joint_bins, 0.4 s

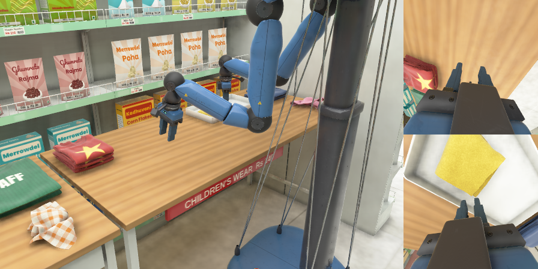R joints 1 23 77 -5 -97 -47, 590 -243 885, 6 -9 -99, 71 -70 11, 18. L joints 32 -6 125 9 -106 -122, 389 371 943, 26 -1 -97, -96 5 -26, 40. Torso joints 737. Base. Camera -518 1152 1454, 62 -67 -40, -74 -68 -1

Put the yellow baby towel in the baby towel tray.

125 133 118 121 129 188 66 128 128 128 128 128 128 109 128 128 128 128
